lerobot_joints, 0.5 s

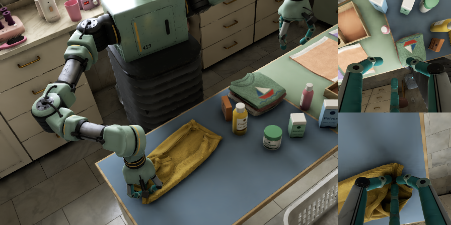R joints 83 42 -83 84 -132 111 -46, 562 -277 833, 0 0 -100, -63 -77 0, 11, tips 0 -16 142, 11 6 141, -11 6 141. L joints 130 57 -108 101 -111 127 -72, 439 342 1069, 0 0 -100, 34 -94 0, 60, tips 0 38 147, 33 -19 147, -33 -19 147. Torso joints 276. Base. Camera 1143 -354 1704, -68 23 -70, 43 89 -12
{"right_j1.pos": 82.5, "right_j2.pos": 42.0, "right_j3.pos": -82.7, "right_j4.pos": 83.7, "right_j5.pos": -132.1, "right_j6.pos": 111.4, "right_j7.pos": -45.7, "right_grip.pos": 8, "right_thumb_x.pos": 0.0, "right_thumb_y.pos": -15.8, "right_thumb_z.pos": 142.4, "right_index_x.pos": 11.0, "right_index_y.pos": 6.2, "right_index_z.pos": 141.4, "right_middle_x.pos": -11.2, "right_middle_y.pos": 6.2, "right_middle_z.pos": 141.3, "left_j1.pos": 129.9, "left_j2.pos": 56.7, "left_j3.pos": -107.7, "left_j4.pos": 100.8, "left_j5.pos": -111.3, "left_j6.pos": 127.1, "left_j7.pos": -71.9, "left_grip.pos": 42, "left_thumb_x.pos": 0.0, "left_thumb_y.pos": 37.7, "left_thumb_z.pos": 146.7, "left_index_x.pos": 32.9, "left_index_y.pos": -18.8, "left_index_z.pos": 146.7, "left_middle_x.pos": -32.7, "left_middle_y.pos": -19.1, "left_middle_z.pos": 147.1, "t1.pos": 276.4, "forward.pos": 0.0, "left.pos": 0.0, "turn_left.pos": 0.0}

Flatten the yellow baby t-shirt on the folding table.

{"right_j1.pos": 82.4, "right_j2.pos": 41.7, "right_j3.pos": -82.8, "right_j4.pos": 83.4, "right_j5.pos": -132.2, "right_j6.pos": 111.4, "right_j7.pos": -45.7, "right_grip.pos": 29, "right_thumb_x.pos": 0.0, "right_thumb_y.pos": -30.4, "right_thumb_z.pos": 146.8, "right_index_x.pos": 24.3, "right_index_y.pos": 14.1, "right_index_z.pos": 146.7, "right_middle_x.pos": -24.5, "right_middle_y.pos": 14.1, "right_middle_z.pos": 146.6, "left_j1.pos": 129.8, "left_j2.pos": 56.6, "left_j3.pos": -107.8, "left_j4.pos": 100.7, "left_j5.pos": -111.3, "left_j6.pos": 127.0, "left_j7.pos": -71.9, "left_grip.pos": 42, "left_thumb_x.pos": 0.0, "left_thumb_y.pos": 37.8, "left_thumb_z.pos": 146.7, "left_index_x.pos": 33.0, "left_index_y.pos": -19.4, "left_index_z.pos": 146.6, "left_middle_x.pos": -32.8, "left_middle_y.pos": -19.2, "left_middle_z.pos": 147.0, "t1.pos": 276.3, "forward.pos": 0.0, "left.pos": 0.0, "turn_left.pos": 0.0}
